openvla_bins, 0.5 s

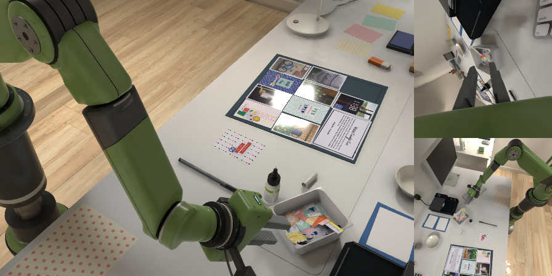R 122 154 685, 72 20 67, -55 75 37, 25. Camera 683, 0 -72 -69

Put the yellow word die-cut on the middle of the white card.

136 141 150 130 131 128 53
